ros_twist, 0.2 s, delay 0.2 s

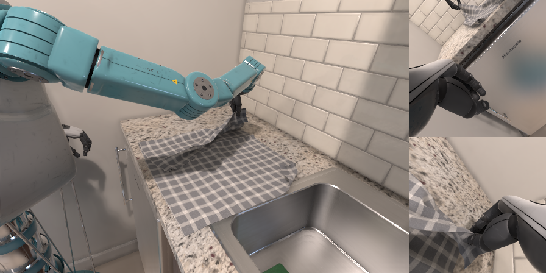R 605 -502 1008, 17 -17 -97, 76 65 2, 0, tips 15 38 124, 21 51 126, 5 52 126. L 308 32 861, 12 -13 -98, -66 73 -18, 10, tips 15 -34 124, 21 -59 125, 4 -60 125. Camera -243 -619 1324, 85 25 -46, 30 -95 5

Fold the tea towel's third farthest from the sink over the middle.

right_twist: {linear: {x: 0.010, y: 0.011, z: -0.071}, angular: {x: -0.13, y: -0.04, z: -0.04}}
right_gripper: {position: 0.000}
right_thumb: {thumb_x: 0.000, thumb_y: 0.000, thumb_z: 0.000}
right_index: {index_x: 0.000, index_y: 0.000, index_z: 0.000}
right_middle: {middle_x: 0.000, middle_y: 0.000, middle_z: 0.000}
left_twist: {linear: {x: 0.000, y: 0.000, z: 0.000}, angular: {x: 0.00, y: 0.00, z: 0.00}}
left_gripper: {position: 0.010}
left_thumb: {thumb_x: 0.000, thumb_y: 0.000, thumb_z: 0.000}
left_index: {index_x: 0.000, index_y: 0.000, index_z: 0.000}
left_middle: {middle_x: 0.000, middle_y: 0.000, middle_z: 0.000}
